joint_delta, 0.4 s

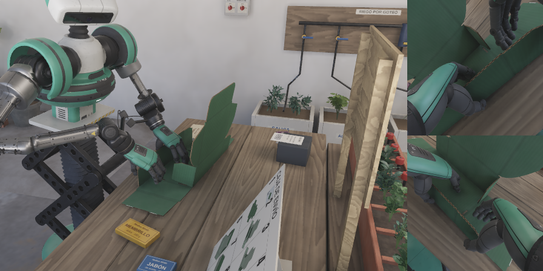R joints 8 65 -21 132 57 -57 34, 383 -166 825, -19 27 -95, 94 32 -10, 57, tips 15 11 124, 21 82 125, 4 83 125, -12 84 122, -27 86 109. L joints 28 18 -57 120 -1 -89 48, 397 -33 798, 1 0 -100, -97 23 -1, 69, tips 18 -19 124, 21 -104 125, 4 -102 126, -13 -105 122, -28 -102 104. Torso joints 231. Base. Camera 906 -1038 1406, -32 86 -41, 94 35 0

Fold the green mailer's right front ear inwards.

R515484492487495495497501t500500500i500500500m500499500r500500500l500500500 L501498503491511499496498t500498500i500500500m500499500r500500499l500499499 B500500500
